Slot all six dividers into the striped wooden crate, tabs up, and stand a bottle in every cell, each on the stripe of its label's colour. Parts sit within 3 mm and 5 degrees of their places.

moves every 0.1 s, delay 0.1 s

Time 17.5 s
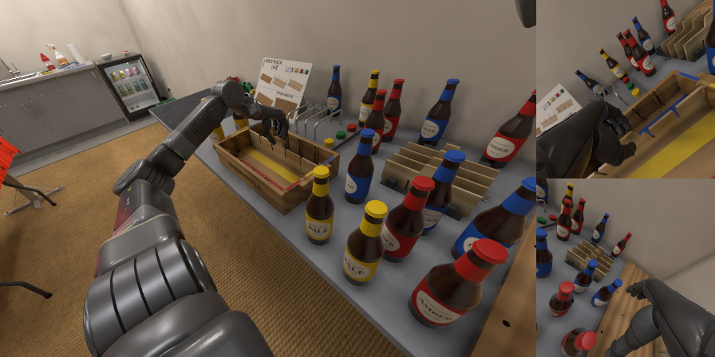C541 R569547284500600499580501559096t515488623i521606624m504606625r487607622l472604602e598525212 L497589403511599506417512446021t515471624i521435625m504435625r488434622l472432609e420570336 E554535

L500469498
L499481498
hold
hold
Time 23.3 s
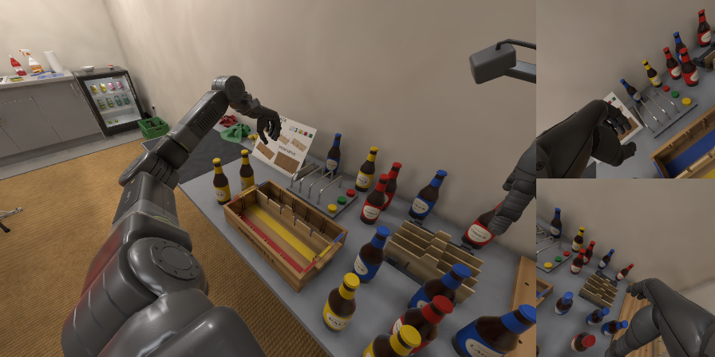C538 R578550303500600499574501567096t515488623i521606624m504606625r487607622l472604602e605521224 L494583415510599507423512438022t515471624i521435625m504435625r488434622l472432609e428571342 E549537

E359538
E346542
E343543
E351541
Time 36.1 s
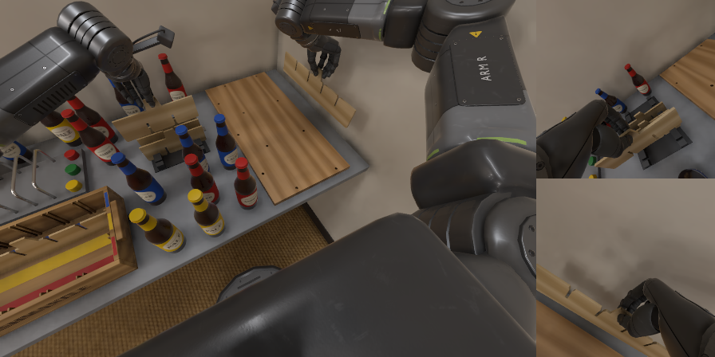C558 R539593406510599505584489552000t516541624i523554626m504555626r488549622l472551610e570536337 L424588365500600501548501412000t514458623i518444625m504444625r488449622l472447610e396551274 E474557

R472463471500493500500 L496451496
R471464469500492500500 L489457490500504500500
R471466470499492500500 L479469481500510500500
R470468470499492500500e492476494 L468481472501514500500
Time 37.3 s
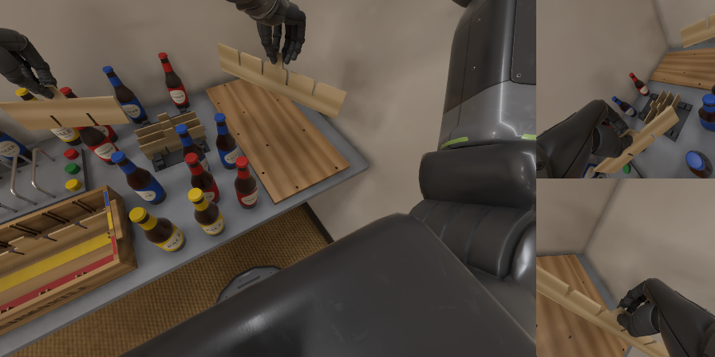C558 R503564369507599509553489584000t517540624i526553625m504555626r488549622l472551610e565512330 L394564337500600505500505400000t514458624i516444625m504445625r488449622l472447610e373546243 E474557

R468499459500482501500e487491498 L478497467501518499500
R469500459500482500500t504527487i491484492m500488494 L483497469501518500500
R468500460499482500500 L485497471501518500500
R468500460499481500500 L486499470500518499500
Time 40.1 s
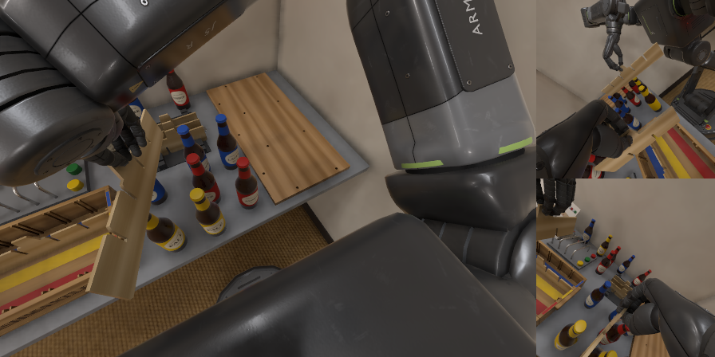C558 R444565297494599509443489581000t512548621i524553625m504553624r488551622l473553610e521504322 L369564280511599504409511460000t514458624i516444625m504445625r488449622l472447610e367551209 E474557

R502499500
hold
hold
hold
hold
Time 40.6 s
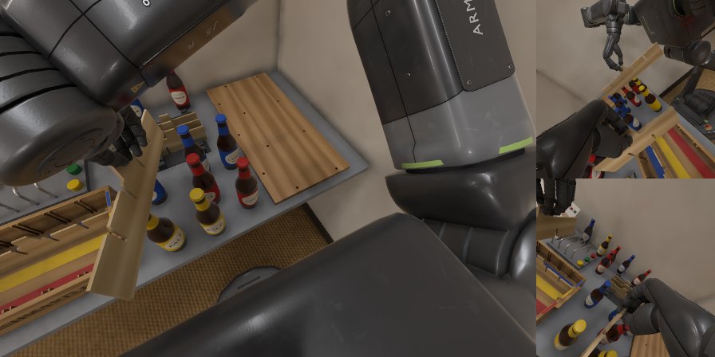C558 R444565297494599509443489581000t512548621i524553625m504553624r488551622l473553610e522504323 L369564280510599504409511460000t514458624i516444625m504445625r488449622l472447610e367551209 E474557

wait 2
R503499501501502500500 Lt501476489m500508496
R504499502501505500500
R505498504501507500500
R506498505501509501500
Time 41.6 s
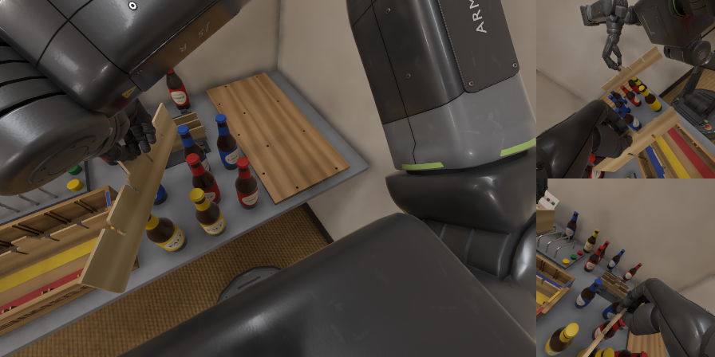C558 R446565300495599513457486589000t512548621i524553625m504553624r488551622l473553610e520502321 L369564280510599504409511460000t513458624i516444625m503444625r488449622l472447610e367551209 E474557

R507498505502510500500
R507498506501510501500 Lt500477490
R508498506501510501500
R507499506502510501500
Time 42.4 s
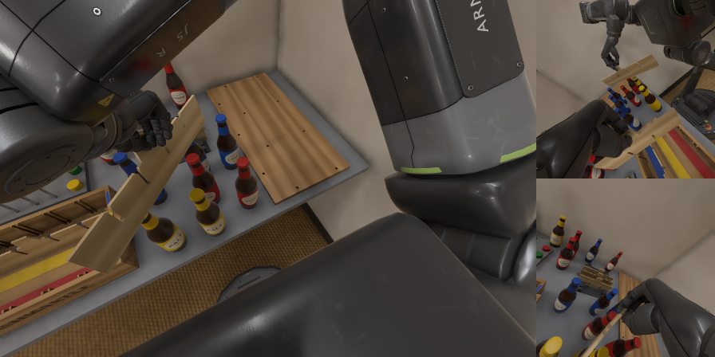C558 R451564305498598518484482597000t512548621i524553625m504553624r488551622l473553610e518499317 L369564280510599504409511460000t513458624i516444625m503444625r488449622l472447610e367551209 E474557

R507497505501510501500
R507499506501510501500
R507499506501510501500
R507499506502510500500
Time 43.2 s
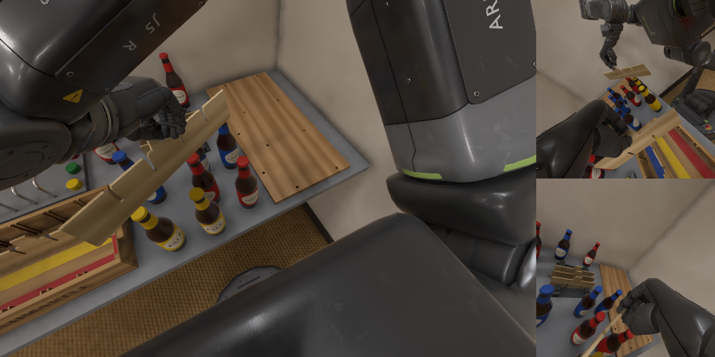C558 R456563310502597522512478597000t512548621i524553625m504553624r488551622l473553610e516497313 L369564280510599504409511460000t513458624i516444625m503444625r488449622l472447610e367551209 E474557

R507499506501510500500
R507498506502510501500
R507498506502510501500
R507498505502510501500
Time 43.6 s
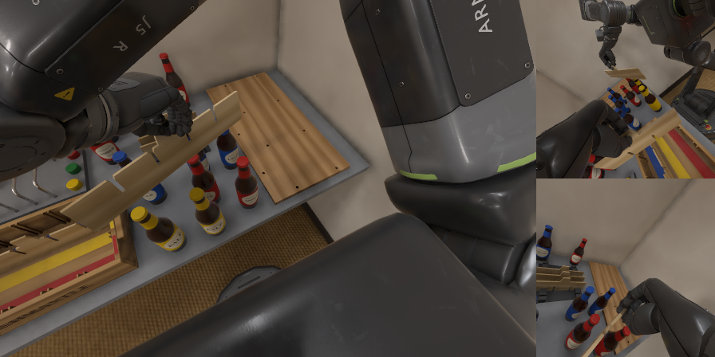C558 R458563312504597524525476594000t512548621i524553625m504553624r488551622l473553610e514497313 L369564280510599504409511460000t513458624i516444625m503444625r488449622l472447610e367551209 E474557

R507498505502511501500
R507498506502511501500e495506503
R507498506501510500500
R507499506501510500500
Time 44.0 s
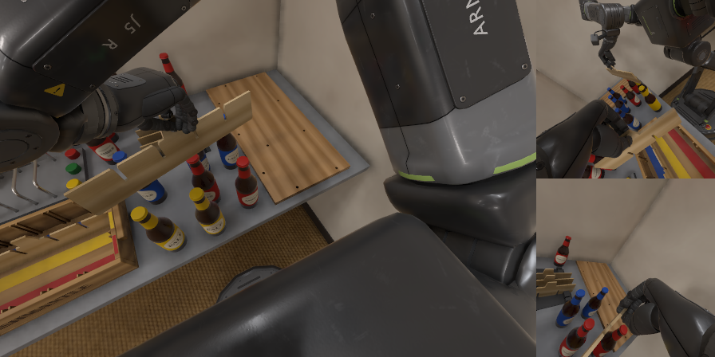C558 R460563314506596526537474589000t512548621i524553625m504553624r488551622l473553610e513498313 L369564280510599504409511460000t513458624i516444625m503444625r488449622l472447610e367551209 E474557

R507499506502510501500
R507499505502510501500e497499496
R507498506502510501500
R506498505501510501500e497496493
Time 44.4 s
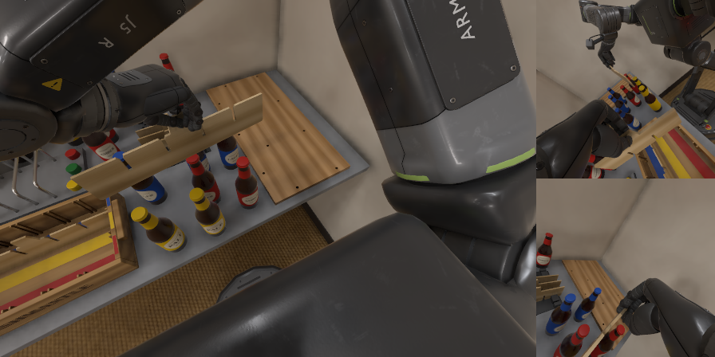C558 R462563317509596527551473582000t512548621i524553625m504553624r488551622l473553610e513499314 L369564280510599504409511460000t513458624i516444625m503444625r488449622l472447610e367551209 E474557

R505499504501508501500
R504499503501506500500
R504499502
hold
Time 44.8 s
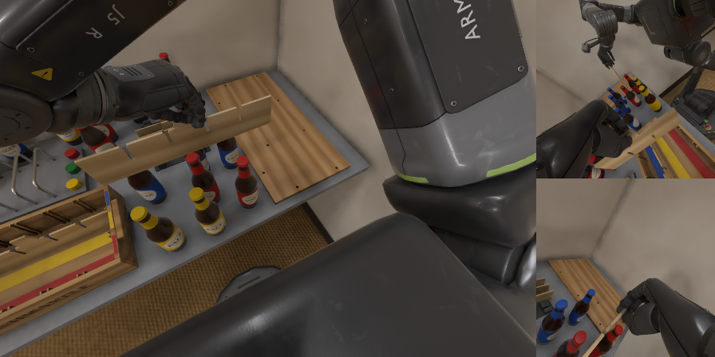C558 R464562319511596527559472576000t512548621i524553625m504553624r488551622l473553610e512498312 L369563280510599504409511460000t513458624i516444625m503444625r488449622l472447610e367551209 E474557

R502499500
hold
hold
hold
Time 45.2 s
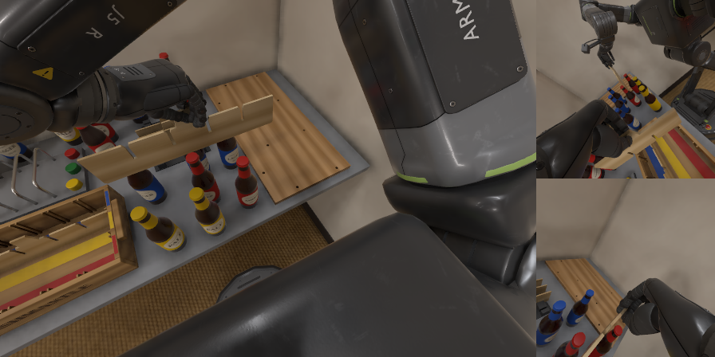C558 R464562319512596527560471574000t512548621i524553625m504553624r488551622l473553610e512498312 L369563280510599504409511460000t513458624i516444625m503444625r488449622l472447610e367551209 E474557

hold
hold
hold
hold
B500501500
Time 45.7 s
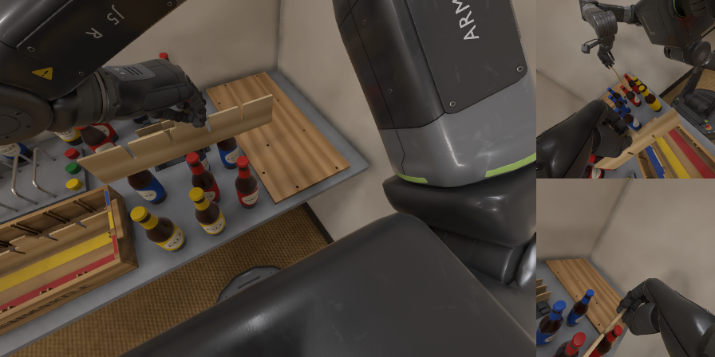C558 R464562319512596527560471574000t512548621i524553625m504553624r488551622l473553610e512498312 L369563280510599504409511460000t513458624i516444625m503444625r488449622l472447610e367551209 E474557

B500505500
B499512500
B499518500
B499525500
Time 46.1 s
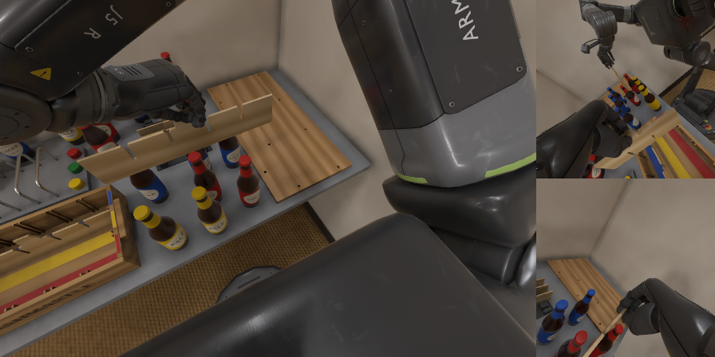C558 R464562319512596527560472575000t512548621i524553625m504553624r488551622l473553610e512498312 L368563280510599504409511460000t513458624i516444625m503444625r488449622l472447610e367551209 E474557

B499531500
B498536500
B498541501
B498545501
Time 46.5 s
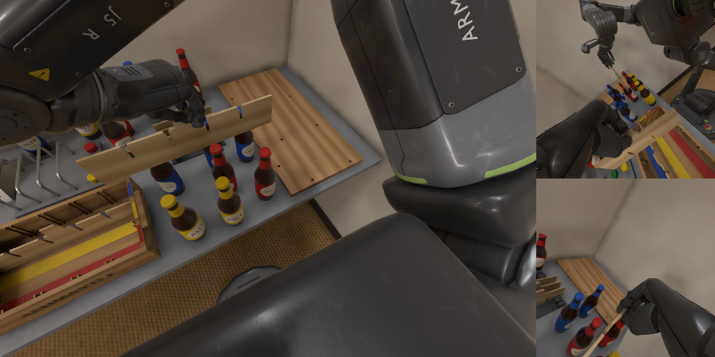C558 R464562319512596527560471575000t512548621i524553625m504553624r488551622l473553610e513498313 L368564280510599504409511460000t513458624i516444625m503444625r488449622l472447610e368551210 E474557

B498549501
B498553500
B498555500
B497557500
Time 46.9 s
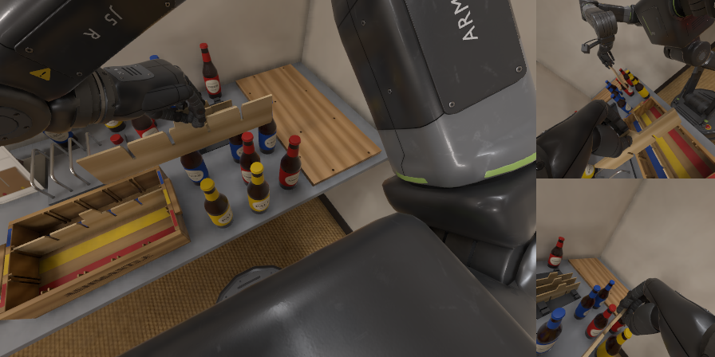C558 R464562319512596527560472574000t512548621i524553625m504553624r488551622l473553610e514498313 L368563280510599504409511460000t513458624i516444625m503444625r488449622l472447610e369551210 E474557

B497557501
B497559501
B498558501
B498558500
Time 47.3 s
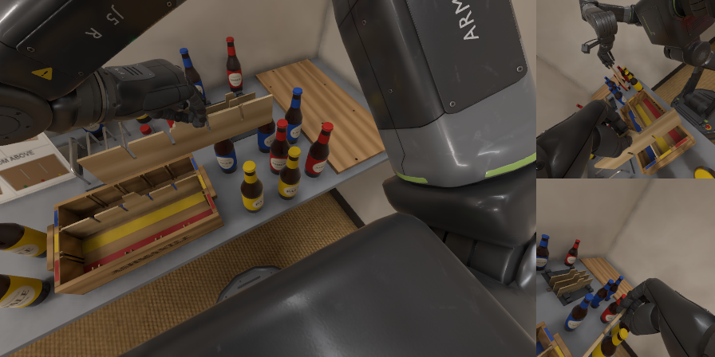C558 R464562319512596527560471574000t512548621i524553625m504553624r488551622l473553610e515498314 L369563280511599504409511460000t513458624i516444625m503444625r488449622l472447610e370551211 E474557

B498556500
Lt501477490m501508496 B497552500
B497550501
B498546501
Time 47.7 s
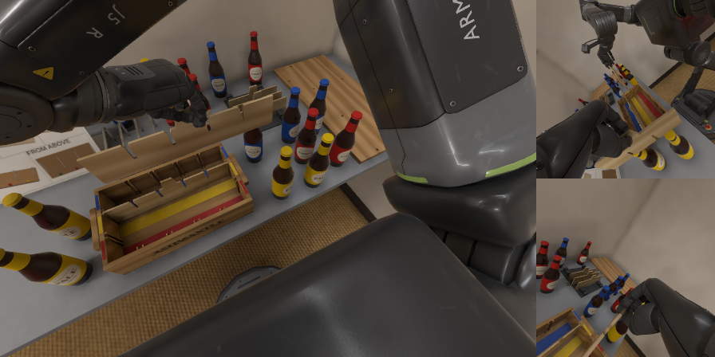C558 R464562319512596527560471574000t512548621i524553625m504553624r488551622l473553610e515498314 L369564280511599504409511460000t513459624i516444625m503444625r488449622l472447610e370551211 E474557

B498541500
B498537500
B499531500
B499525501
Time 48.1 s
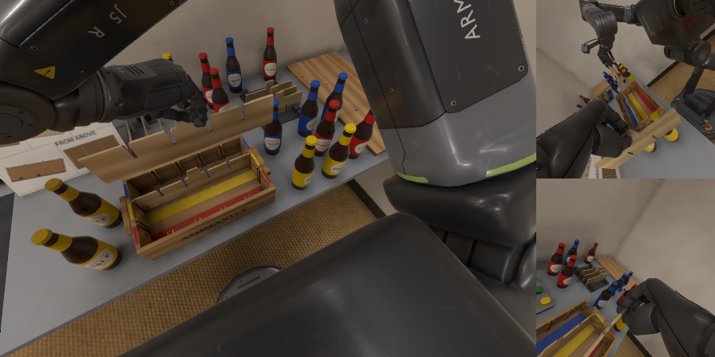C558 R465562319512596527560471574000t512548621i524553625m504553624r488551622l473553610e515498314 L369563280511599504409511460000t513459624i516444625m504444625r488449622l472447610e369551211 E474557

B499519500
B500513500
hold
hold
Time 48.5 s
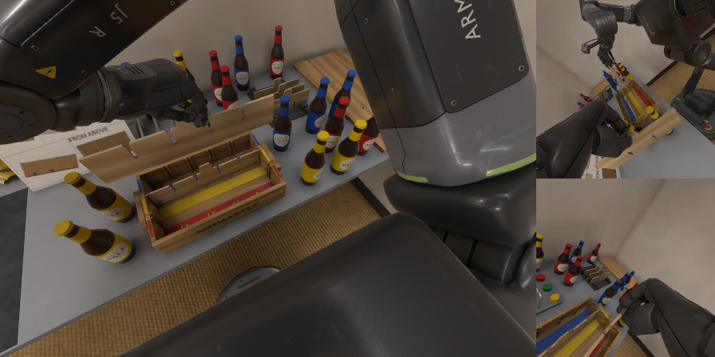C558 R465562319512596527560471574000t512548621i524553625m504553624r488551622l473553610e514498313 L369563280511599504409511460000t513459624i516444625m504444625r488449622l472447610e368551210 E474557

hold
hold
hold
hold
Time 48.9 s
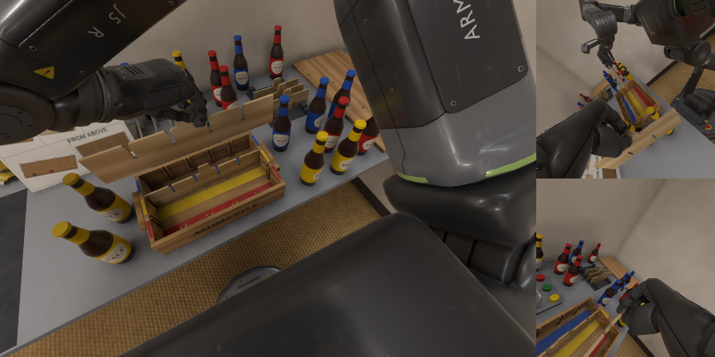C558 R464562319512596527560472574000t512548621i524553625m504553624r488551622l473553610e512498312 L369563280510599504409511460000t513459624i516444625m504444625r488449622l472447610e366551209 E474557

hold
hold
hold
R502499500 E504499
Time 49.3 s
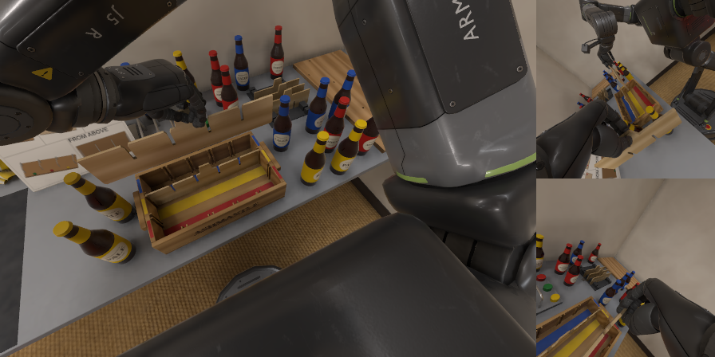C558 R464562319512596527560471574000t512548621i524553625m504553624r488551622l473553610e512498312 L369564280511599504409511460000t513459624i516444625m504444625r488449622l472447610e367551209 E474557

E523495
E553488
E580482
E590480
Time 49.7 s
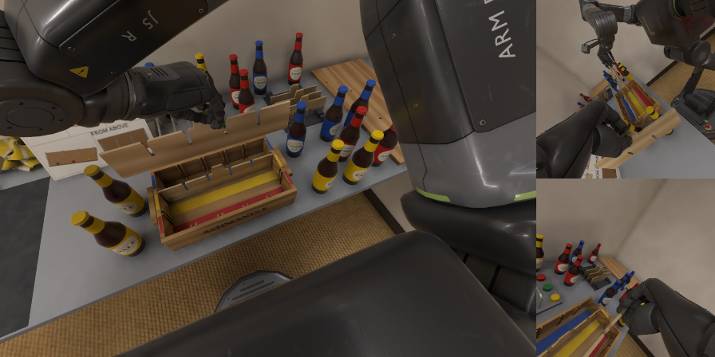C557 R471563321514596526566471569000t512548621i524553625m504553624r488551622l473553610e519498311 L373564290511599503406511468000t513459624i516444625m504444625r488449622l472447610e365552220 E479556

E577483
E549489
hold
hold
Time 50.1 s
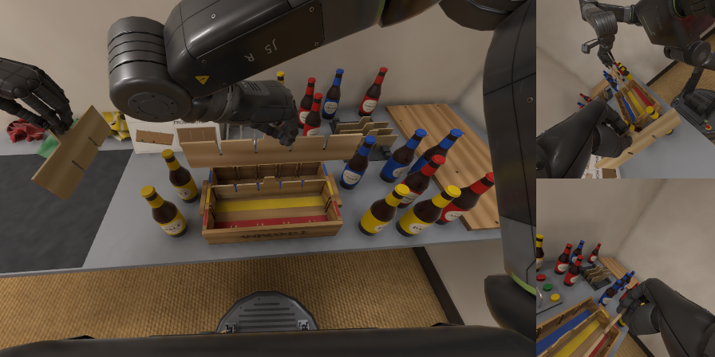C553 R504564325522596520586471542000t512548621i524553625m504553624r488551622l473553610e545500298 L401565329511599499401511502000t513459624i516444625m504444625r488449622l472447610e370553266 E499552

hold
hold
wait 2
R501507499
R501516499
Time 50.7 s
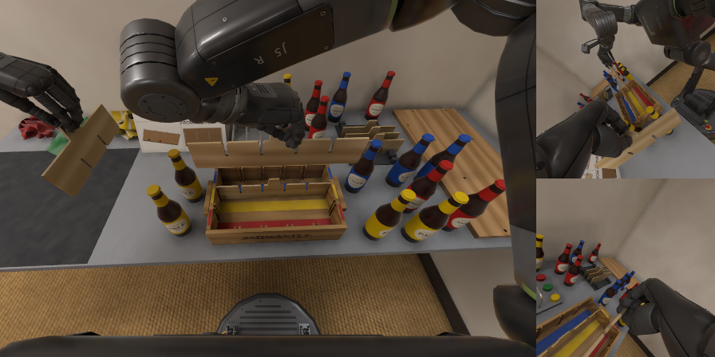C553 R505564324522596519587471541000t512548621i524553625m504553624r488551622l473553610e546500298 L403565331511599499401511503000t513459624i516444625m504444625r488449622l472447610e370553268 E500552

R501526500e495519513
R501532501501500500500e495526517
R501536501e494530518
R501537501e494530516
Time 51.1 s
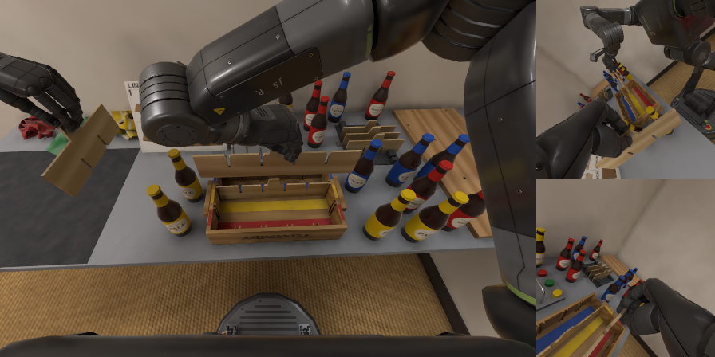C553 R505575325522595520587471541000t512548621i524553625m504553625r488551622l473553610e545506302 L403565331511599499401511503000t513459624i516444625m504444625r488449622l472447610e370553268 E500552

R501536501e494530515
R501535500501500500500e494530514
R501535500e495531512
R502535500e496531511
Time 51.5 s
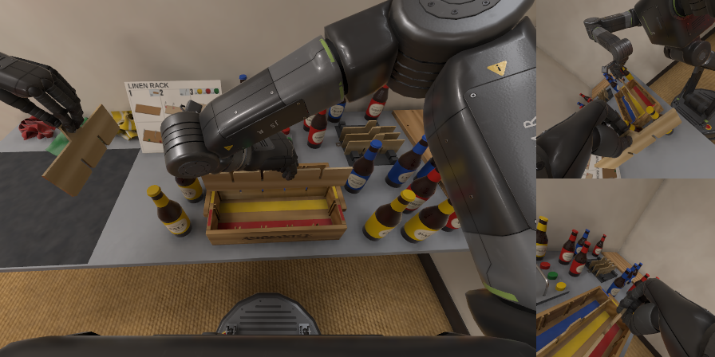C553 R505591326523595520587471540000t512548621i524553625m504553625r488551622l473553610e543518308 L403566331511599499401511503000t513459624i516444625m504444625r488449622l472447610e370553268 E500552

R502530500
R501524500501500501500e497522506
R501521499
R501517499e498518504
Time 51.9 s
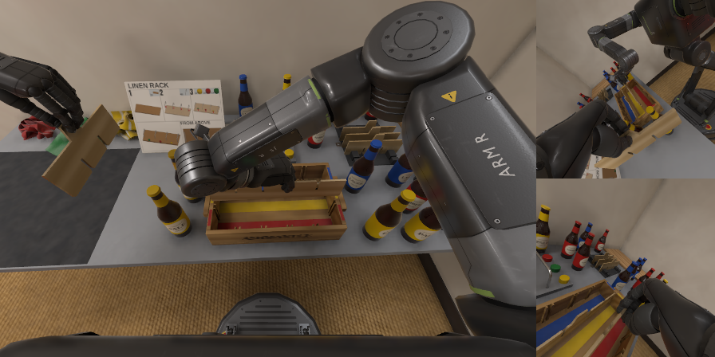C553 R505601326522595521587471540000t512548621i524553625m504553625r488551622l473553610e541529311 L403565331511599499401511503000t513459624i516444625m504444625r488449622l472447610e370553268 E500552

R501511499
R501509498
hold
hold
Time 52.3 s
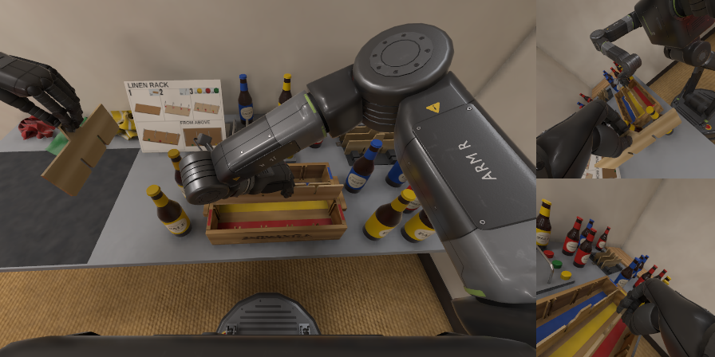C553 R505607326522595521587471540000t512548621i524553625m504553625r488551622l473553610e541534313 L403565330511599499401511503000t513459624i516444625m504444625r488449622l472447610e370553268 E500552

hold
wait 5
R501500499
R501502499
R501504499501500500500
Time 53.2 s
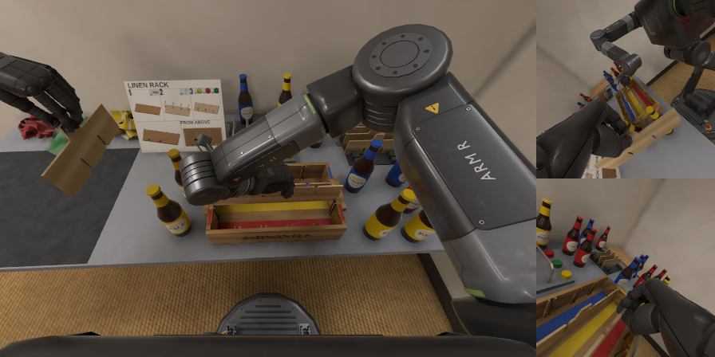C553 R505607326522595521587471540000t512548621i524553625m504553625r488551622l473553610e541534313 L403565330511599499401511503000t513459624i516444625m504444625r488449622l472447610e370553268 E500552

R501505499e498507501
R501505499 Lt502477490
R501505499
R502505498
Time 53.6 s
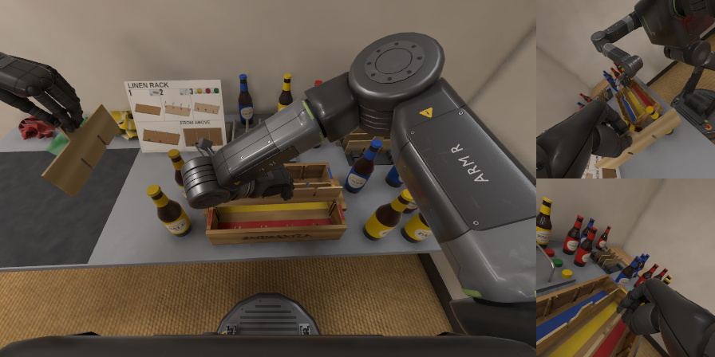C553 R505610326522595522587471540000t512548621i524553625m504553625r488551622l473553610e541536313 L403565331511599499401511503000t513459624i516444625m504444625r488449622l472447610e370553268 E500552

R501504498
R501503499e499507501
R501502499
hold
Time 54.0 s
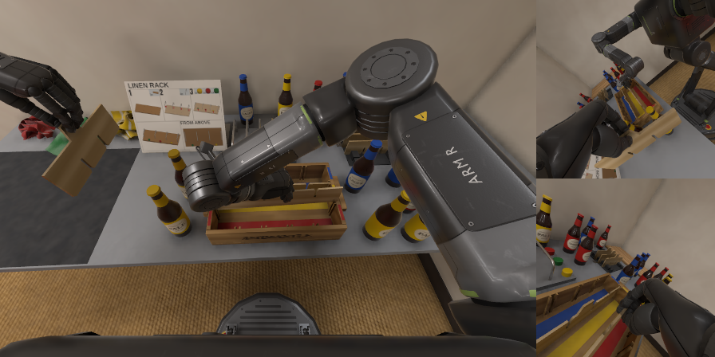C553 R505612326522595522587470540000t512548621i524553625m504553625r488551622l473553610e540538313 L403565331511599499401511503000t513459624i516444625m504444625r488449622l472447610e370553268 E500552

R501500499
hold
hold
hold
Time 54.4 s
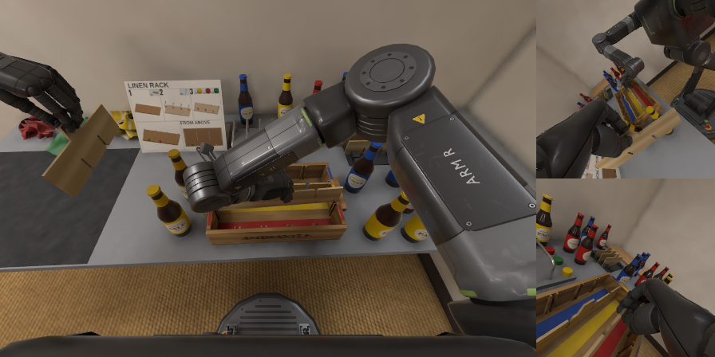C553 R505612326522595522587470540000t512548621i524553625m504553625r488551622l473553610e541539314 L403565331511599499401511503000t513459624i516444625m504444625r488449622l472447610e370553268 E500552

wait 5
R502497499500500501500
R502495499
R503493499500500503500
R503493499500500503500
R503492499500500504500
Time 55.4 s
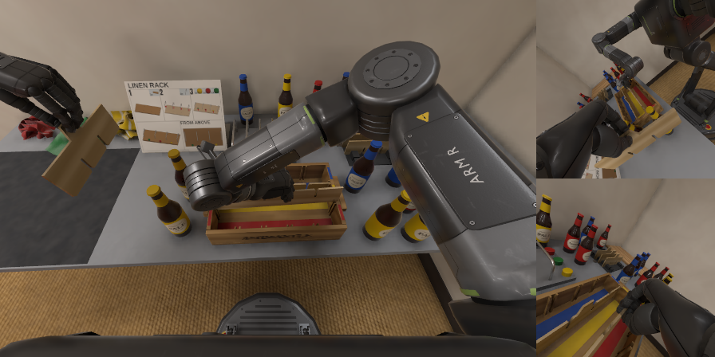C553 R506611326521595522587472540000t512548621i524553625m504553625r488551622l473553610e542538314 L403565331511599499401511503000t513459624i516444625m504444625r488449622l472447610e370553268 E500552

R503492499500501503500e507499501
R503492499500501503500
R502493499500500503500
R500494499
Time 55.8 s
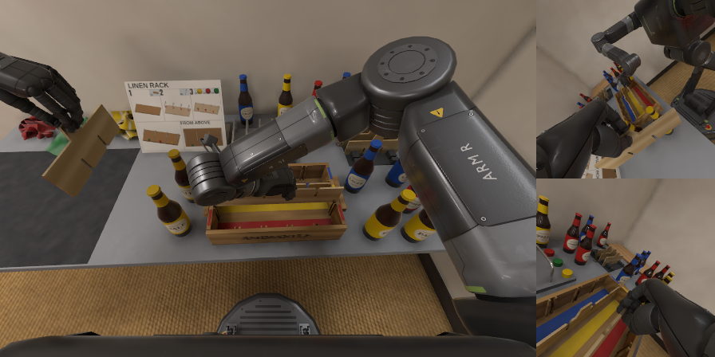C553 R506609326517596522589475539000t512548621i524553625m504553625r488551622l473553610e545537314 L403565331511599499401511503000t513459624i516444625m504444625r488449622l472447610e370553268 E500552

R498497499
R498499498
R499501498
R500501499
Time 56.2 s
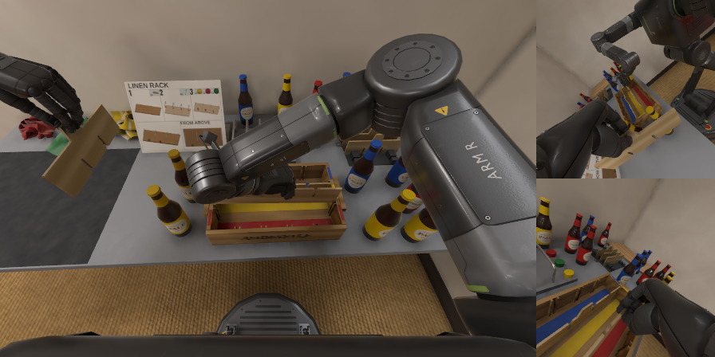C553 R505608326515596522589477540000t512548621i524553625m504553625r488551622l473553610e546537314 L403566331511599499401511503000t513459624i516444625m504444625r488449622l472447610e370553268 E500552

R501501499
R501500499
hold
hold
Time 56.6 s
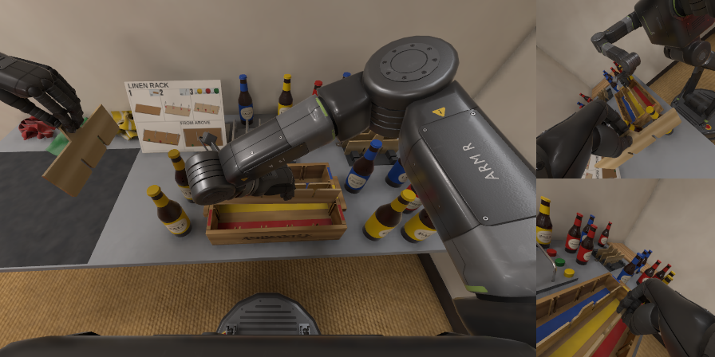C553 R505608326515596522589477540000t512548621i524553625m504553625r488551622l473553610e545537314 L403566331511599499401511503000t513459624i516444625m504444625r488449622l472447610e370553268 E500552

hold
hold
hold
hold
hold
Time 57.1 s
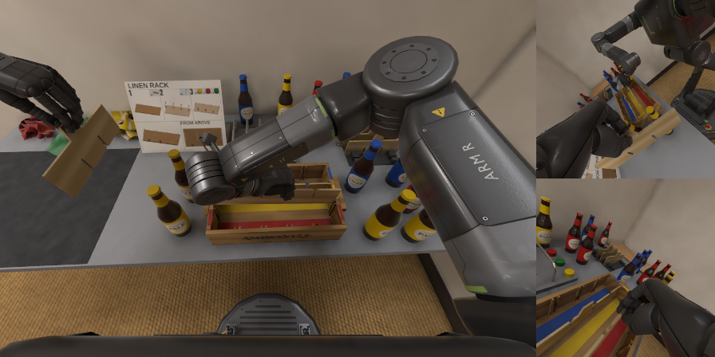C553 R505608326515596522589477540000t512548621i524553625m504553625r488551622l473553610e545537314 L403566331511599499401511503000t513459624i516444625m504444625r488449622l472447610e370553268 E500552

hold
R502500499500500499500
R502501499
R503502499500500498500
R502503499
R502503499500500499500
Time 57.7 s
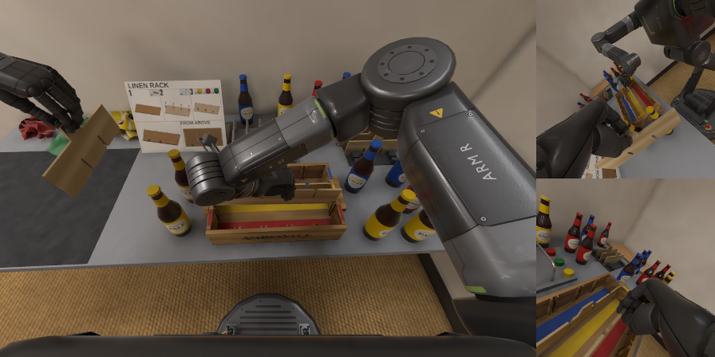C553 R506609326517596522589476540000t512548621i524553625m504553625r488551622l473553610e545538314 L403566331511599499401511503000t513459624i516444625m504444625r488449622l472447610e370553268 E500552

R501503499
R501502499500500499500
R500503499
R500503499
